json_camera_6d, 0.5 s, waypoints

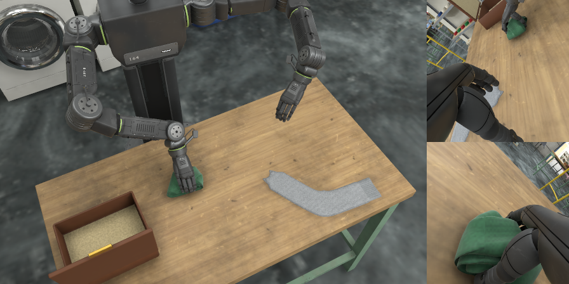R -86 136 1506, 4 61 80, 35 74 -58, 67, tips 13 -1 104, 17 79 105, 4 80 105, -10 78 102, -24 80 90. L 255 -116 1487, 3 59 81, 64 -63 44, 79, tips 13 7 104, 18 -85 105, 3 -85 105, -11 -86 102, -23 -84 88. Base. Camera 1309, -3 -59 -81
{"right": {"position": [-0.086, 0.136, 1.506], "rotation": [0.935, -0.300, 0.187, 0.352, 0.737, -0.577], "gripper": 0.067, "thumb": [0.013, -0.001, 0.104], "index": [0.017, 0.079, 0.105], "middle": [0.004, 0.080, 0.105], "ring": [-0.010, 0.078, 0.102], "little": [-0.024, 0.080, 0.090]}, "left": {"position": [0.255, -0.116, 1.487], "rotation": [-0.771, -0.499, 0.395, 0.636, -0.635, 0.439], "gripper": 0.079, "thumb": [0.013, 0.007, 0.104], "index": [0.018, -0.085, 0.105], "middle": [0.003, -0.085, 0.105], "ring": [-0.011, -0.086, 0.102], "little": [-0.023, -0.084, 0.088]}, "base": [0.000, 0.000, 0.000]}

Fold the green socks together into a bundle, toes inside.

{"right": {"position": [-0.086, 0.136, 1.507], "rotation": [0.935, -0.300, 0.187, 0.352, 0.737, -0.577], "gripper": 0.051, "thumb": [0.013, 0.010, 0.105], "index": [0.017, 0.072, 0.106], "middle": [0.004, 0.075, 0.105], "ring": [-0.011, 0.070, 0.102], "little": [-0.023, 0.072, 0.091]}, "left": {"position": [0.254, -0.116, 1.486], "rotation": [-0.771, -0.499, 0.395, 0.636, -0.635, 0.439], "gripper": 0.079, "thumb": [0.013, 0.006, 0.104], "index": [0.018, -0.085, 0.105], "middle": [0.003, -0.084, 0.105], "ring": [-0.011, -0.085, 0.102], "little": [-0.024, -0.085, 0.088]}, "base": [0.000, -0.001, 0.000]}
